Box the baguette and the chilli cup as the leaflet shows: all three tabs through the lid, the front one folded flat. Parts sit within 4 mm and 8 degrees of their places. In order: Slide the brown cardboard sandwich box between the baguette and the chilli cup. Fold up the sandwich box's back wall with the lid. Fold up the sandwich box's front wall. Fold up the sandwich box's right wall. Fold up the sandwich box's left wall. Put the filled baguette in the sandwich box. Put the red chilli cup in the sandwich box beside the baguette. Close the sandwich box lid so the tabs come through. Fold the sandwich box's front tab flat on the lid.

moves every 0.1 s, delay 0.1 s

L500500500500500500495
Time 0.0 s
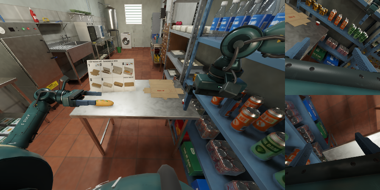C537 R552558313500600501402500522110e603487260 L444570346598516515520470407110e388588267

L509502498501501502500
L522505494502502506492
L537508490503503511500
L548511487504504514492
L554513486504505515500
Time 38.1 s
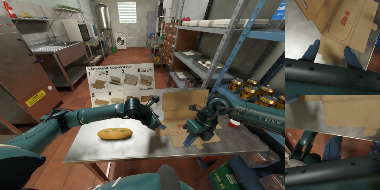C537 R545603303471594482591533527000e620545267 L523605333562574525536500407062e414575310

R500521502 L500520500500499500500
R500518502 L500516499
R500514502 L500515500
R500508504 L500515500
R499503506 L499520500499500501500
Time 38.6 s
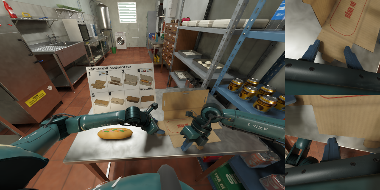C537 R545613305471594482590533527000e619548268 L523613333563573526537501407062e414578308

R500500506
R500498504 L499521500
R501495503501500500500
R501491504
R500486506502501501500
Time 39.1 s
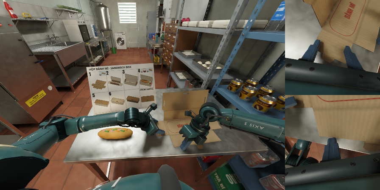C537 R545611306472594482590532528000e619548269 L523613334565571526537500407062e413579308

R500482508
R500479512502501501500
R500482513502500500500
R501494504
R502508493500500500500
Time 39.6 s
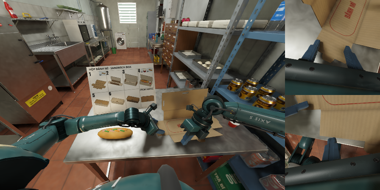C537 R544604309471594484590532528000e619545270 L523613334565571526537500407062e413579308

R503519488
R502524491499500500500
R501517498
R500505506
R500493510
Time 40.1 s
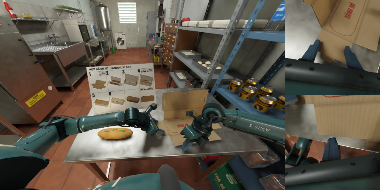C537 R545612305471594484590532528000e619548268 L523613334565571526537500407062e413579308

R499486510501500500500
R499484512503500500500
R499485516505500500500
R498488520509500499500
R498491523513500498500
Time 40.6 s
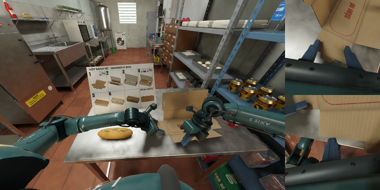C537 R545604310472595489591530530000e619545270 L523613334565571527538501407062e413579308

R499495526515500498500
R501500528516499498500
R504506529516499497500e500497500
R508512528516500496500
R507511524516499496500
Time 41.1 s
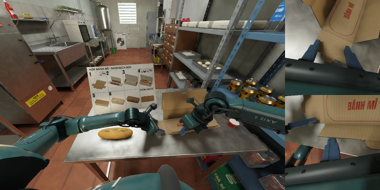C537 R545603320476597511591518537000e619543269 L523614334565571527538500407062e413579307

R507509520514498496500
R508512519511498497500
R509515518508498498500
R509517513506497498500
R509517510505497498500
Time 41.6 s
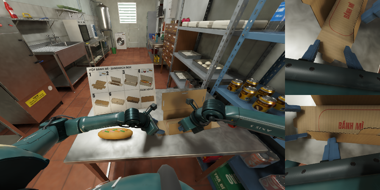C537 R548608329480593530590505543000e620546268 L523614334565571527538500407062e413579307

R508516506504498498500
R507513504503499498500
R505508503
hold
R505505501499500499500
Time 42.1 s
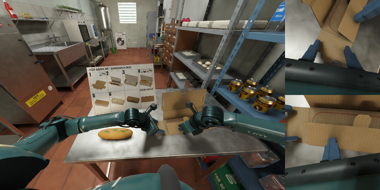C537 R550612331481591536588500547000e620548267 L523614334565571527538500407062e414579307

hold
hold
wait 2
R503504501
R501500502497502500500
R498495501495503501500
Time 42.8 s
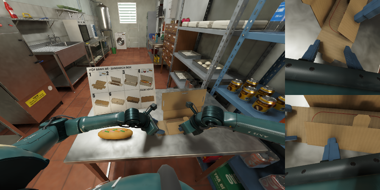C537 R550612331481592535589501546000e620548267 L523614334565571527538500407062e413579307

R495488497494503502500
R492483493494503502500
R492483488493503503500
R493485485493503503500
R495488485491503503500e501489501
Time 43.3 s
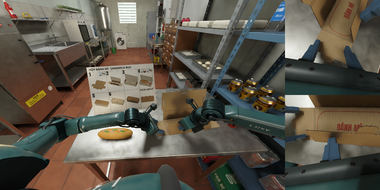C537 R547604326479594526591509541000e620545268 L523614334565571527538500407062e413579307

R496490487489502503500e499491503
R497493488488501503500
R497494489489500502500
R498495489490500502500
R498494488491501502500
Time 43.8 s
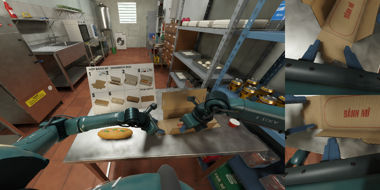C537 R545599319476597510591518537000e619541269 L523613334565571527538500407062e413579308

R499491485491501502500
R499489483492500502500
R500492489494500501500
hold
hold
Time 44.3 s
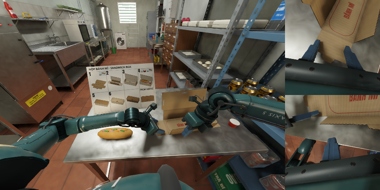C537 R544595312474596498591525533000e620540269 L523613334565571527538500407062e413579308

hold
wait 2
R501502502
R501503503
hold
hold
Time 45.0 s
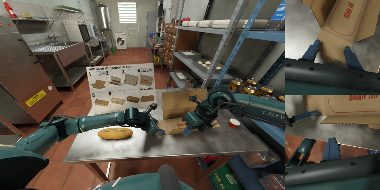C537 R545595313474596498591525533000e620540269 L523613334565571527538500407062e413579307

R501501502
hold
R501502504501500500500
R502504510503499500500
R502509515504498500500
R502515515504499499500
R502519515506499498500
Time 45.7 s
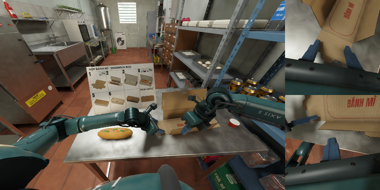C537 R545599318475597504591522536000e619541270 L523613334565571527538500407062e413579307

R503517520512499497500
R505514523516499497500
R506511522516498497500
R507511520513498497500
R507513518510497497500
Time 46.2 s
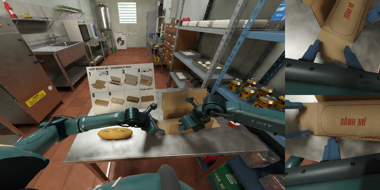C537 R547605328479594526590508543000e619545269 L523613334565571527538500407062e413579308

R508515515507497498500e500503499
R508517511505497498500
R508516508505498498500
R507514506504498498500
R506510504502499499500
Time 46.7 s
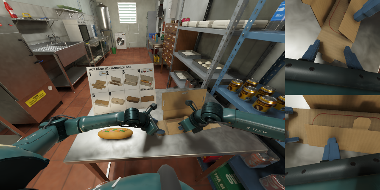C537 R550612332480592535588501548000e620547268 L523613334565571527538500407062e413579308

hold
R504506502500500499500
hold
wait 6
R502503501499501500500
R500499501497502501500
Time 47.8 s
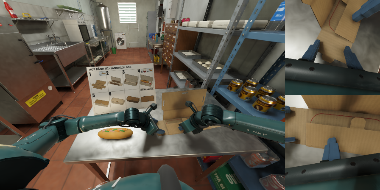C537 R551612332481591536588500548000e620548268 L523613334565571527538500407062e413579308

R497494501495503501500
R494488497494503502500
R491483493494503503500
R492483487493503502500
R493485485493503502500
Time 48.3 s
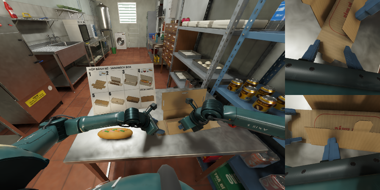C537 R548605329480594528590507543000e619545269 L523613334565571527538500407062e413579307

R494488485491502503500
R496491487489502503500
R498494489488501503500
R498495490489501502500
R498495489491500502500
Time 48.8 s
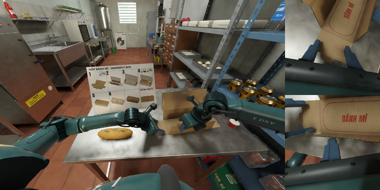C537 R546600321476596512591518538000e619543270 L523613334565571527538500407062e413579307

R498494487491500502500
R500491484491501502500
R500488484491501502500
R500492490494500501500
R500498497
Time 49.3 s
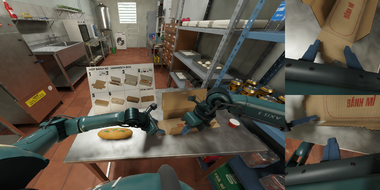C537 R545595314474596499591525534000e620541269 L523613334565571527538500407062e413579307

hold
hold
R501493501e500494500
R504484503500501500500e501489499
R520480512502505498500
R539484521505509496500
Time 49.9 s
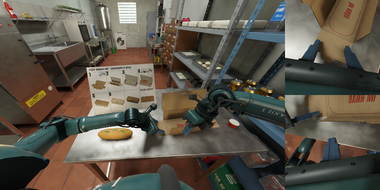C537 R548590315475597500592524532000e621537268 L523613334565571527538500407062e413579307

R551490527506511495500
R555498529506512494500
R556504530507512494500
R557507530507512494500
R556509529507512494500
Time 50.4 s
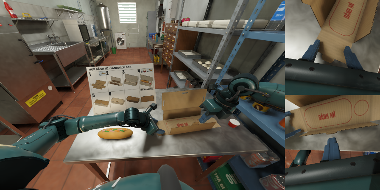C537 R572588327484598514598513516000e626537258 L523613334565571527538500407062e413579307

R556511529506512494500
R556513529506511494500e503502494
R555515528507511494500e501501498
R554517528507512494500
R551520526507512494500
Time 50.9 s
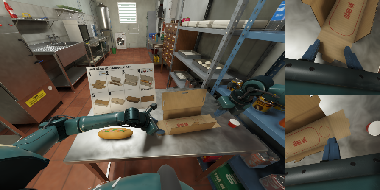C537 R601593342498596528600503497000e627538256 L523613334565571527538500407062e413579307

R540522521506509495500
R526521514504507496500
R512513508
hold
hold
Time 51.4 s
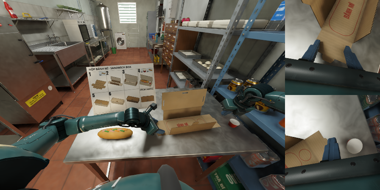C537 R616601349508594534599497484000e626541257 L523613334565571527538500407062e413579307

R500502501
hold
R500502501500500500500
R500508502
R499518504
R498524504
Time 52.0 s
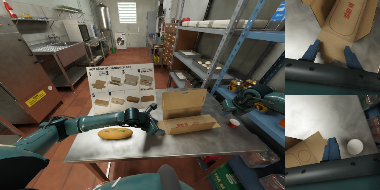C537 R615605350508594534599497484000e626542258 L523613334565571527538500407062e413579307

R498525502
R498521501
R498518501
R497512501
R495507500
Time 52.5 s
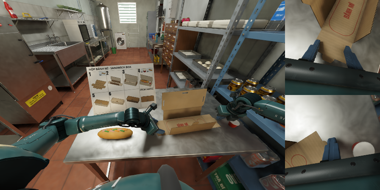C537 R614613350509594534599497484000e625545259 L523613334565571527538500407062e413579307

R495503500
R496502500
R497498501
R498494501
R496488501
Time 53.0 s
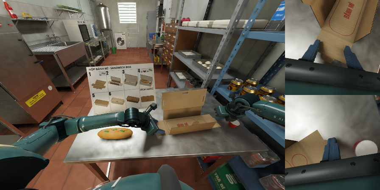C537 R613611349509594534599496484000e625545259 L523613334565571527537500407062e413579307

R494483501
R490480500
R487480500
R492489501
R505504503
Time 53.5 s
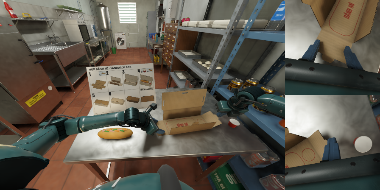C537 R610602349509594534599496484000e625542259 L523613334565571527537500407062e413579308

R514518504e500502499
R514527504
R507523502
R499513501
R494499500
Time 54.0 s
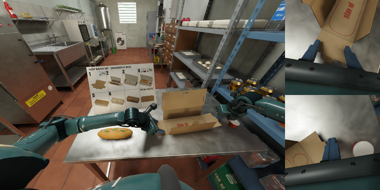C537 R614611350508594534599497484000e625544259 L523613334565571527537500407062e413579307

R492489500
R490483499
R487483499
R484486499500500502500
R481489498499502505500
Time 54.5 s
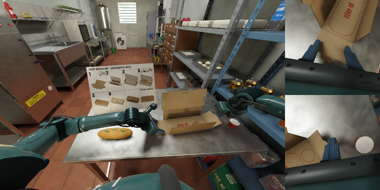C537 R609603349509593535599497483000e625542259 L523613334565571526537500407062e413579308

R479493498499504507500
R477497497499505508500
R477501497498505508500
R477502497498506509500
R478506497499506509500
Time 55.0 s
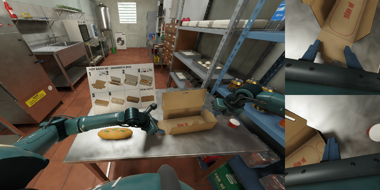C537 R598600347499595533596510475000e625541259 L523613334565571526537500407062e413579307

R480511497499507510500
R484514498498506508500
R486515499498504506500
R488517499499502504500
R490518499499501503500
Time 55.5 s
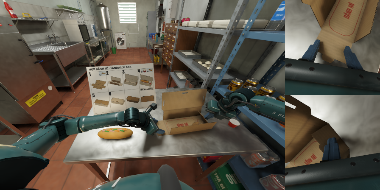C537 R589606345490594531592521466000e625545260 L523613334565571526537500407062e413579307

R493517500499501502500
R496515500499501502500
R498511501500501501500
hold
hold
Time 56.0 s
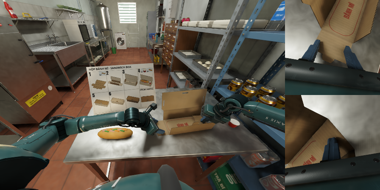C537 R587612345488594531591523465000e624547260 L523613334565571526537500407062e413579308

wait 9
R501502501
R502497501
R504491501500499499500e502492498
R507485502500498498500
R510483503500498497500
R513484504501498496500
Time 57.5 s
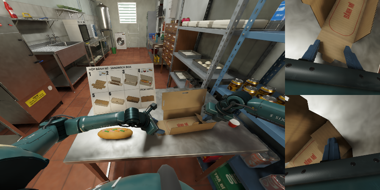C537 R590605345491594532592520467000e625544259 L523613334565571526537500407062e413579307

R515486505501497495500
R515489504500495494500
R514491504500495493500
R513495504501496494500
R512497504501497495500
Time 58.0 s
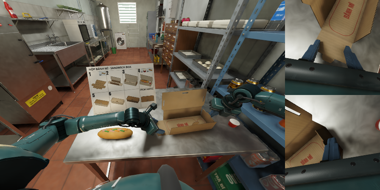C537 R597599346498594533596511474000e625541259 L523613334565571526537500407062e413579307

R513496504500497495500
R514494504500496495500
R516492504500496496500
R518490504500497496500
R513493504
